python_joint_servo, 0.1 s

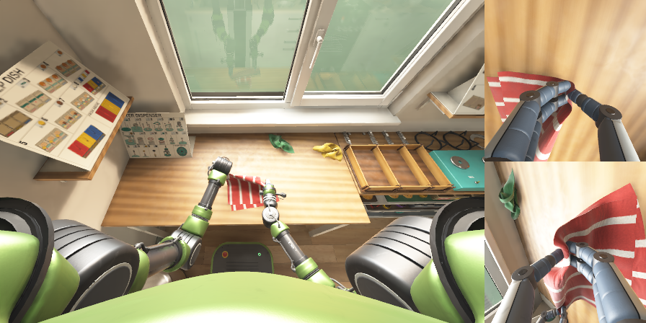R joints -28 -24 102 -93 -32 -81, 463 -135 871, 66 -4 -75, -75 5 -66, 0, tips 0 -10 146, 12 7 148, -12 7 147. L joints -19 4 92 -17 -60 -151, 530 94 855, -2 0 -100, 99 10 -2, 0, tips 0 11 145, 12 -1 145, -12 0 146. Torso joints 717. Base. Head 0 58. Camera 101 -1 1708, 53 0 -85, 0 -100 0
right.servo_j([-0.497, -0.425, 1.782, -1.630, -0.554, -1.407])
right.gripper.move(0.000)
right.move_thumb(0.000, -0.010, 0.146)
right.move_index(0.012, 0.007, 0.148)
right.move_middle(-0.012, 0.007, 0.147)
left.servo_j([-0.333, 0.063, 1.599, -0.305, -1.052, -2.642])
left.gripper.move(0.000)
left.move_thumb(0.000, 0.011, 0.145)
left.move_index(0.012, -0.001, 0.145)
left.move_middle(-0.012, 0.000, 0.146)
torso.move(0.717)
base.move(0.000, 0.000, 0.000)
head.move(-0.001, 1.013)

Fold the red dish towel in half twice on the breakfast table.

right.servo_j([-0.469, -0.403, 1.734, -1.806, -0.530, -1.253])
right.move_thumb(0.000, 0.022, 0.126)
right.move_index(0.012, -0.020, 0.133)
right.move_middle(-0.012, -0.019, 0.133)
left.servo_j([-0.323, 0.104, 1.542, -0.305, -1.030, -2.646])
left.move_thumb(0.000, -0.016, 0.128)
left.move_index(0.012, 0.020, 0.134)
left.move_middle(-0.012, 0.023, 0.133)
